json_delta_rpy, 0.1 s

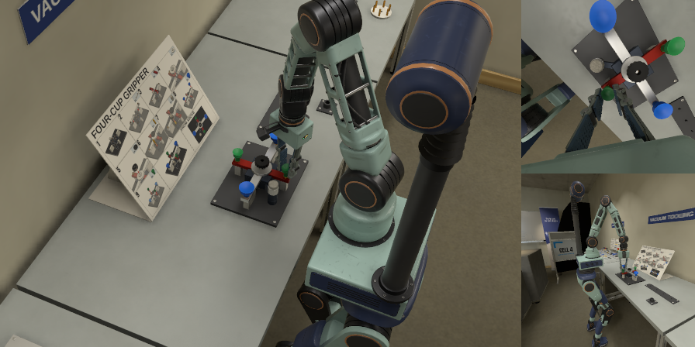R 269 -177 99, -1 0 -100, 93 -37 0, 24. Base. Camera -70 937 1424, 23 -61 -76, -92 -39 4

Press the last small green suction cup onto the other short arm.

{"arm": {"position": {"x": -0.1, "y": -0.1, "z": -3.5}, "grip": 0.00}}
